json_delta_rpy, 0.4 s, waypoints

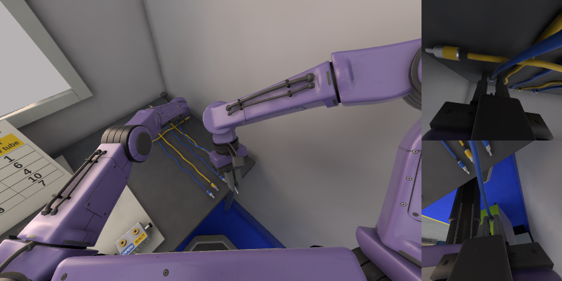R 299 -80 1027, -47 -21 -86, 41 -91 0, 11. L 767 202 878, 57 41 -71, -58 81 0, 21. Base. Camera 124 -2 1487, 60 -2 -80, -3 -100 0

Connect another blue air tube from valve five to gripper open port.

{"right": {"position": {"x": -0.1, "y": 0.9, "z": 0.2}, "rotation": {"roll": 0.2, "pitch": 0.2, "yaw": 0.1}, "grip": 0.00}, "left": {"position": {"x": 1.0, "y": 0.7, "z": -1.8}, "rotation": {"roll": 0.0, "pitch": -0.3, "yaw": -0.1}, "grip": 0.00}, "base": {"forward": 0.2, "left": 0.0, "turn_left": 0.0}}
